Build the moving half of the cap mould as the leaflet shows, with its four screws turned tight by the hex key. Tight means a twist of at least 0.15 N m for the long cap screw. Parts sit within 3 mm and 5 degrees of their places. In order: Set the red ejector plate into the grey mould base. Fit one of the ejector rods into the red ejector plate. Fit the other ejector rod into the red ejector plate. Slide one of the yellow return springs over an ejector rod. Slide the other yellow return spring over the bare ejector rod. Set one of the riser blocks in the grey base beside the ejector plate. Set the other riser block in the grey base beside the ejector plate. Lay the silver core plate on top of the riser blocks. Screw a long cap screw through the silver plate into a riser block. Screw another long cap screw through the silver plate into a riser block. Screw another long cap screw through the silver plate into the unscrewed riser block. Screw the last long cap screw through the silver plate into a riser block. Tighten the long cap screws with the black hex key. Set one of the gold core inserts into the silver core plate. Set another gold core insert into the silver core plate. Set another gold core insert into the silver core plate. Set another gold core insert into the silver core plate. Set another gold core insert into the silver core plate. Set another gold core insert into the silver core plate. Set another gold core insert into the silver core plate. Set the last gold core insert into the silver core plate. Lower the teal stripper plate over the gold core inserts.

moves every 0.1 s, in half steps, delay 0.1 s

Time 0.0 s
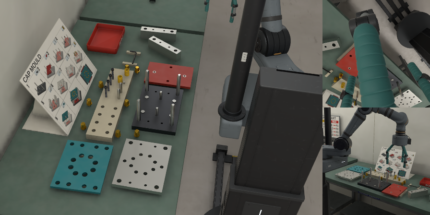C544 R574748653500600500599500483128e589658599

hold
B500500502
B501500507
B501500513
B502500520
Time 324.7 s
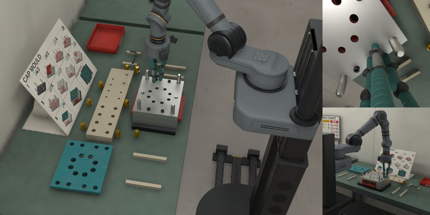C544 R504801607500600501402500520014e518672594

R500500500500592500500
R500500500501602501500
R500500500501606501497
R500500500500606503496
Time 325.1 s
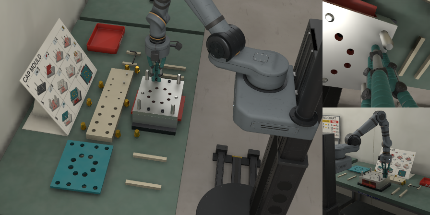C544 R504801607501600501429499570013e518672593

R500500500500606503508
R500500500500604500500
R500500500500604500500e505506483
R500500500501604501500
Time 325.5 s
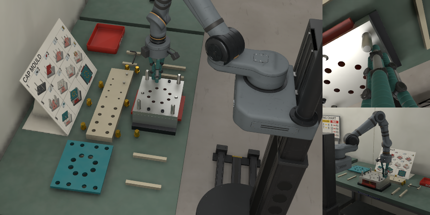C544 R504801607501600501509499600012e519674590

R500500500501606501500
R500500500501606501500
R500500500501606501500
R500500500501604501500
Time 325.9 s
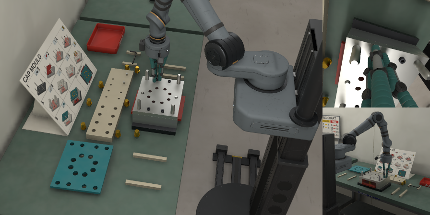C544 R504801607501600501578499563012e520675587

R500500500501604501500
R500498500501606501500
R500498500501606501500
R500498500501604501500
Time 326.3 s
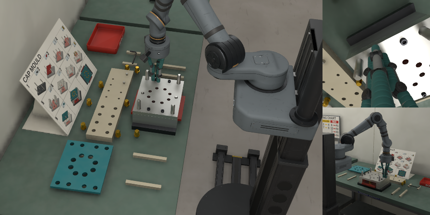C544 R504801607501600501599499489012e521676585

R500498500501604501500
R500498500501604501500
R500498500501606501500
R500498500501604501500
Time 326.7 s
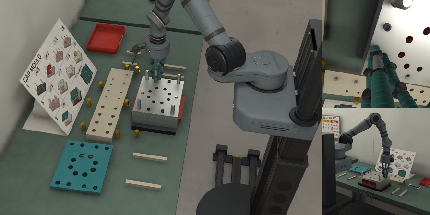C544 R504801607500600501570500429012e521677584

R500498500501604501500
R500498500501606501500
R500498500500602500500
R500498500500578500500
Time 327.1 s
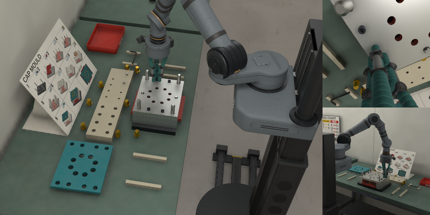C544 R504801607500600501490501401012e522678581

R500498500500550500510
R500498500500508500506
R500498500500470500500
R500500500500434500500
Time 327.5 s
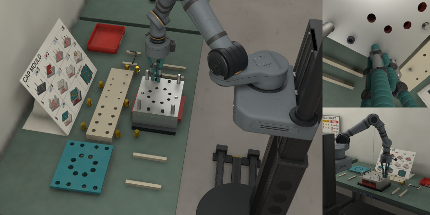C544 R504801607500600501466501406019e523678581

R500502500500408500500
R500500500500396500500
R500500500499394499500
R500500500499394499500
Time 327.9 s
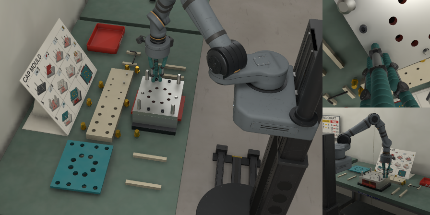C544 R504801607500600501532501405019e522677583

R500500500500396500500
R500500500500396500500
R500500500499396499500
R500500500499394499500
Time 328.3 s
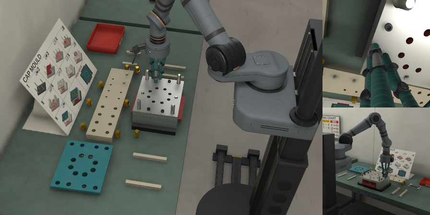C544 R504801607500600501590500456019e521676584

R500500500499394499500
R500500500500394500500
R500500500499396499500
R500500500499396499500
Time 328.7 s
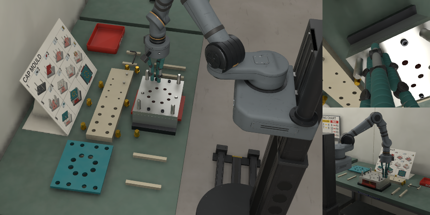C544 R504801607500600502594499533019e520675587

R500500500499396499500
R500500500499394499500
R500500500499394499500
R500500500499396499500
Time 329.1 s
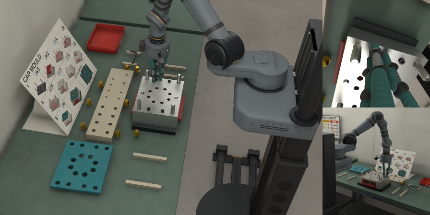C544 R504801607501600502543498590019e519674589

R500500500499394499500
R500500500499394499500
R500500500499396499500
R500500500497396500500
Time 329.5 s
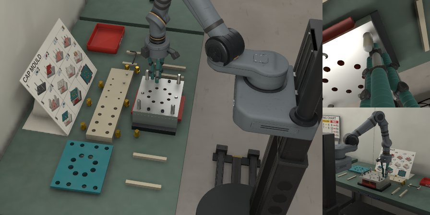C544 R504801607501600502467499594019e518673591

R500500500497394500500
R501500501500394500500
R500500500500400500500
R500500500499422499500
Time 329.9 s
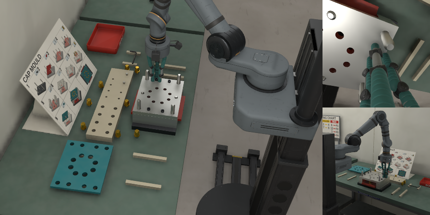C544 R504801607500600501410499543019e518672593

R500500500499446499500
R500500500500474500500
hold
hold
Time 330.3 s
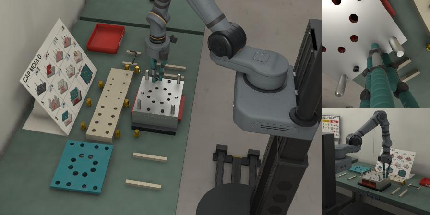C544 R504801607500600501401500511019e518672594

hold
R500502500500518500493
R500500500500540500500
R500500500500568500500
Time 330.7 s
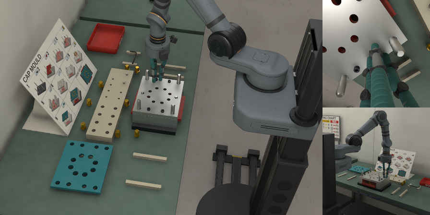C544 R504801607500600501402500520018e518672594

R500500500501592501500
R500500500501602501500
R500500500501604501500
R500500500500606500500
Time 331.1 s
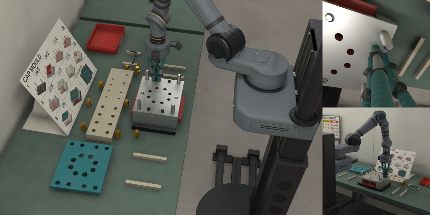C544 R504801607500600501436499577013e518673592

R500500500499606501500
R500500500500606503500
R500500500501606501500e504504484
R500500500500604500500
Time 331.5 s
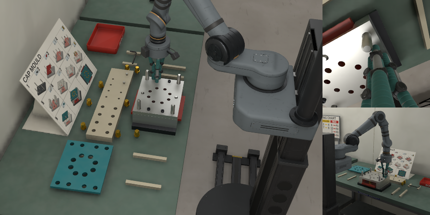C544 R504801607500600501510499600013e519673590

R500500500501604501500
R500500500501606501500
R500500500501606501500
R500500500501606501500
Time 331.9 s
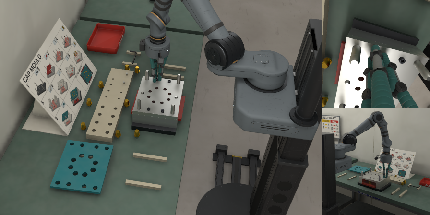C544 R504801607500600501577499563013e520675587

R500500500501604501500
R500500500500604503500
R500498500500604503500
R500498500500606500500
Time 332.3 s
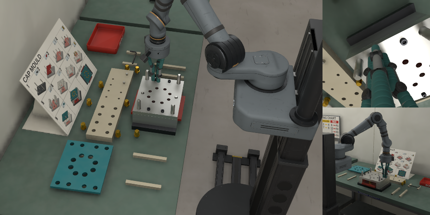C544 R504801607500600501600500490013e521676585

R500498500500606500500
R500498500501604501500
R500498500501604501500
R500498500501606501500
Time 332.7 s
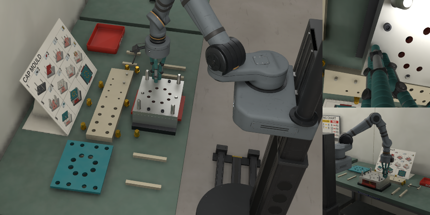C544 R504801607500600501563501423013e521677583

R500498500501606501500
R500498500500606500500
R500498500500600500500
R500498500500578500500
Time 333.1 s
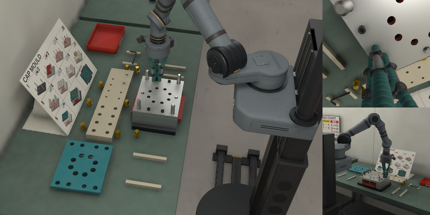C544 R504801607500600501490501401013e522678582

R500498500503550500506
R500498500501510499500
R500500500500470500500
R500502500500434500500
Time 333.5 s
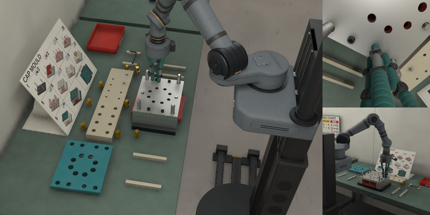C544 R504801607500600501466501406019e522678581

R500500500500408500500
R500500500499396499500
R500500500499394499500
R500500500499394499500
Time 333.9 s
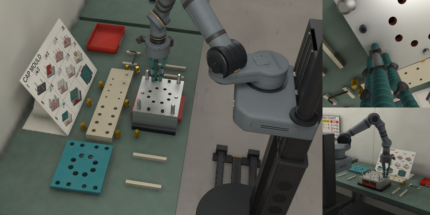C544 R504801607500600501523501403019e522677582

R500500500499394499500
R500500500500396500500
R500500500500396500500
R500500500499396499500
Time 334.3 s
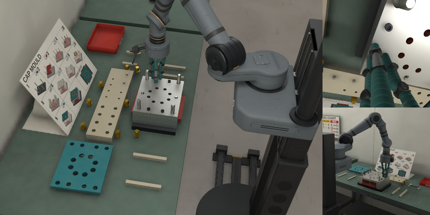C544 R504801607500600502590501456019e521676585

R500500500499394499500
R500500500499394499500
R500500500499394499500
R500500500499396499500
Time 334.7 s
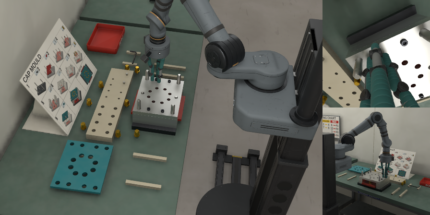C544 R504801607500600502594499533019e520674587

R500500500499396499500
R500500500499394499500e499498504
R500500500499394499500
R500500500499396499500
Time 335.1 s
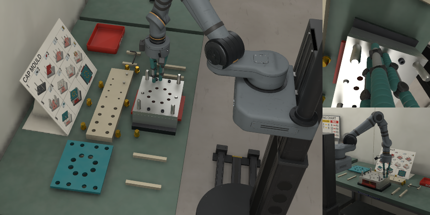C544 R504801607501600502552498585019e519674588

R500500500499396499500
R501500501499396499500
R500500500499394499500
R501500499499394499500
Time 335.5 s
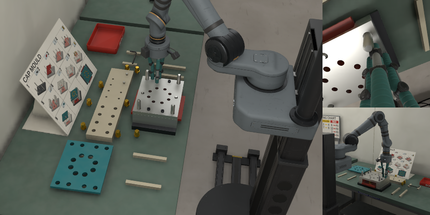C544 R504801607501600502467499594019e518673591

R500500500499396499500
R500500500497396500500
R500500500497400500500
R500500500500422500500
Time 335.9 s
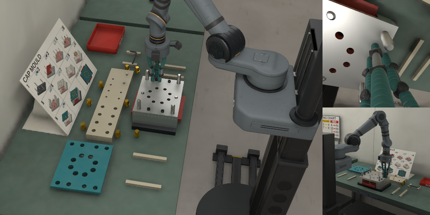C544 R504801607500600501410500543019e518672593

R500500500500448500500
R500500500500474500500
R500500500
R500500500500498500500
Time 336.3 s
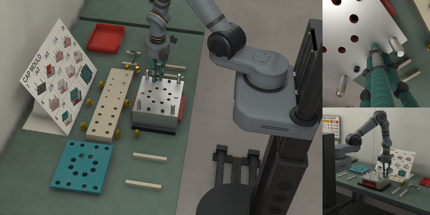C544 R504801607500600501401500511019e518672594

hold
hold
R500500500500518500493
R500500500500540500500
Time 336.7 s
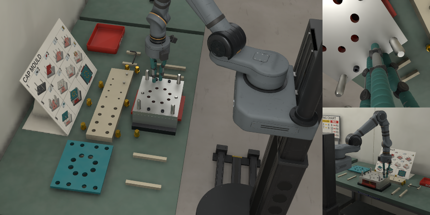C544 R504801607500600501401500512019e518672594

R500500500500570500500
R500500500501592501500
R500500500501602501497
R500500500501606501500
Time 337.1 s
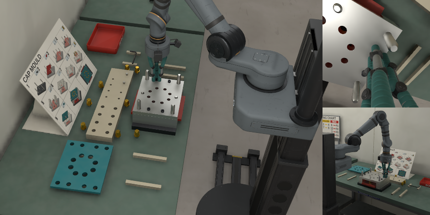C544 R504801607500600502422499563013e518672592

R500500500500606500496
R500500500499606501508
R500500500500606503500
R500500500501604501500
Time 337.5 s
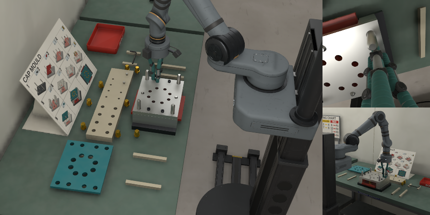C544 R504801607500600501490499600012e519673591

R500500500501604501500
R500500500501606501500
R500500500501606501500
R500500500500606500500
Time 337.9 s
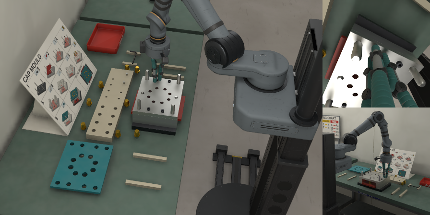C544 R504801607500600501563499577012e519674588

R500500500500606503500
R500500500501606501500e507504484
R500500500501604501500
R500500500501604501500
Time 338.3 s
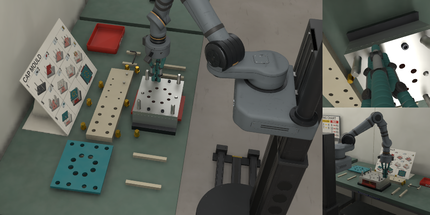C544 R504801607501600501600499509012e520676586

R500498500501606501500
R500498500500604500500
R500498500501606501500
R500498500501606501500
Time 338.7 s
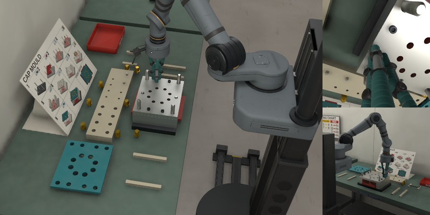C544 R504801607501600501577500436013e521677584

R500500500501604501500
R500500500500604500500
R500500500500606500500
R500500500501602501500
